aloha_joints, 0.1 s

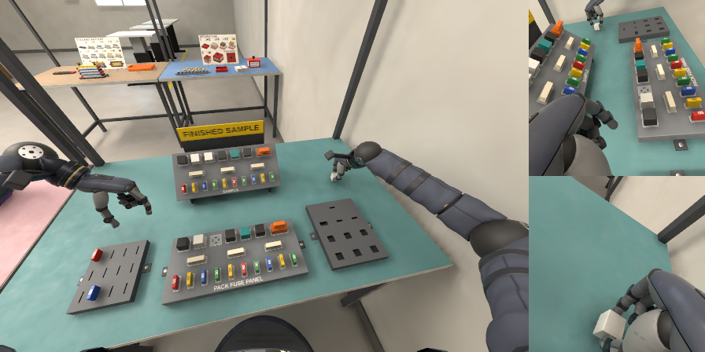R joints 59 48 -62 87 45 -64 43, 650 -295 35, 0 0 -100, 100 -7 0, 12, tips 15 27 124, 15 65 125, 6 43 72, -10 40 64, -21 39 58. L joints 62 85 -64 100 130 -79 -43, 387 354 140, -37 -20 -91, -49 87 0, 42, tips 15 -8 124, 15 -86 125, 6 -44 74, -10 -40 66, -22 -39 59. Torso joints 686. Base. Head 0 45. Camera 132 0 550, 71 0 -71, 0 -100 0
[1.081, 1.483, -1.122, 1.752, 2.270, -1.373, -0.743, 0.43, 0.015, -0.008, 0.124, 0.015, -0.086, 0.125, 0.006, -0.044, 0.074, -0.010, -0.040, 0.066, -0.022, -0.039, 0.059, 1.030, 0.839, -1.087, 1.520, 0.793, -1.112, 0.749, 0.13, 0.015, 0.027, 0.124, 0.015, 0.065, 0.125, 0.006, 0.043, 0.072, -0.010, 0.040, 0.064, -0.021, 0.039, 0.058, 0.686, 0.000, 0.000, 0.000, 0.002, 0.786]

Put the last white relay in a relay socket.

[1.081, 1.483, -1.122, 1.752, 2.270, -1.372, -0.743, 0.43, 0.015, -0.008, 0.124, 0.015, -0.085, 0.125, 0.006, -0.043, 0.075, -0.010, -0.040, 0.066, -0.021, -0.039, 0.059, 1.032, 0.839, -1.086, 1.521, 0.794, -1.114, 0.748, 0.00, 0.016, 0.040, 0.120, 0.017, 0.052, 0.122, 0.006, 0.043, 0.069, -0.010, 0.040, 0.061, -0.020, 0.039, 0.055, 0.686, 0.000, 0.000, 0.000, 0.001, 0.786]
